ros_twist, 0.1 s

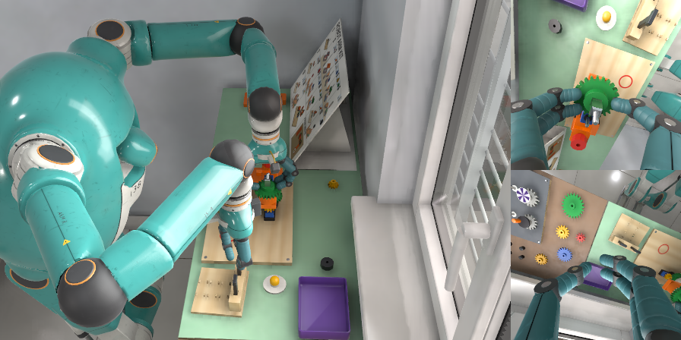R 397 -271 262, 0 0 -100, -40 92 0, 11, tips 0 -15 145, 12 13 146, -12 14 147. L 440 23 176, 1 0 -100, -97 -25 -1, 38, tips 0 29 129, 12 -27 130, -12 -27 131. Base. Camera 494 -1020 1114, -6 76 -65, 100 6 -3

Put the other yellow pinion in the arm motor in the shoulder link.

right_twist: {linear: {x: 0.000, y: 0.000, z: 0.000}, angular: {x: 0.00, y: 0.00, z: 0.00}}
right_gripper: {position: 0.012}
right_thumb: {thumb_x: 0.000, thumb_y: 0.000, thumb_z: 0.000}
right_index: {index_x: 0.000, index_y: 0.000, index_z: 0.000}
right_middle: {middle_x: 0.000, middle_y: 0.000, middle_z: 0.000}
left_twist: {linear: {x: 0.000, y: 0.000, z: 0.040}, angular: {x: 0.00, y: 0.00, z: 0.00}}
left_gripper: {position: 0.038}
left_thumb: {thumb_x: 0.000, thumb_y: 0.000, thumb_z: 0.000}
left_index: {index_x: 0.000, index_y: 0.000, index_z: 0.000}
left_middle: {middle_x: 0.000, middle_y: 0.000, middle_z: 0.000}
cmd_vel: {linear: {x: 0.000, y: 0.000}, angular: {z: 0.00}}
